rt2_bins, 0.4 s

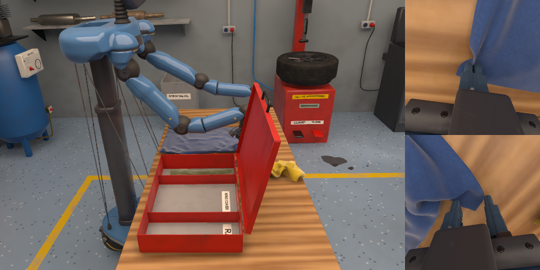R 621 -212 29, 0 0 -100, 71 -71 0, 38. L 702 101 14, 1 0 -100, -100 8 -1, 2. Base. Camera 476 -1588 834, -5 89 -45, 100 3 -4

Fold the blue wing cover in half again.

0 128 129 117 128 128 128 152 128 128 128 128 128 128 243 128 128 128
